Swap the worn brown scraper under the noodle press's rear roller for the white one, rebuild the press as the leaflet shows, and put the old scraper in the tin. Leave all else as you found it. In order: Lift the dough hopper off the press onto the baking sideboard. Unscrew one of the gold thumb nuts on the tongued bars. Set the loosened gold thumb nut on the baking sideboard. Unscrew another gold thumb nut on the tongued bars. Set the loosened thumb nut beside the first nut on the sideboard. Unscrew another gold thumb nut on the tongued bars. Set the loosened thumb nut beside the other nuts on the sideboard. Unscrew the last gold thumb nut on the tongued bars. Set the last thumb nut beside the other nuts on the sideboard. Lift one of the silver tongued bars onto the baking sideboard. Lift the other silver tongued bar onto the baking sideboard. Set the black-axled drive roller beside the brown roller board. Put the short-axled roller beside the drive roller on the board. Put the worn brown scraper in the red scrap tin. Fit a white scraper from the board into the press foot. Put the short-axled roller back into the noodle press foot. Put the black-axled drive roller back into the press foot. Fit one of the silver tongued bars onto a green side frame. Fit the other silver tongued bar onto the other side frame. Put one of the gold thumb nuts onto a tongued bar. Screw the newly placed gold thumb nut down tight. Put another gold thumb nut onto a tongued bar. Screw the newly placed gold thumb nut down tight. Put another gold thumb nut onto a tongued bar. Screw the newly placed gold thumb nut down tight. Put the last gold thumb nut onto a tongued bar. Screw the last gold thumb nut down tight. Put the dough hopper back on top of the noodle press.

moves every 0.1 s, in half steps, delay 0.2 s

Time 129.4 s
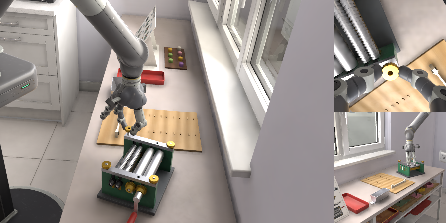C533 R485673487500600499427501569022t500476675i530608670m500522678r470602673e423532458

Ri500498501
Ri500495503
hold
hold
R495498497500494500500
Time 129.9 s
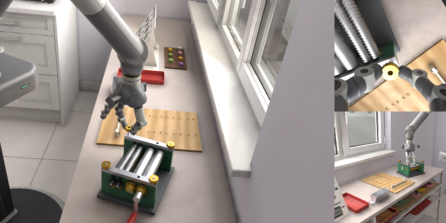C533 R485672487500600499427501569022t500476675i530604672m500522678r470595676e423532458

R489496497500486500500
R481494497500478500500
R474494497500470500500
R470496496501468502500
R467498494501468502500
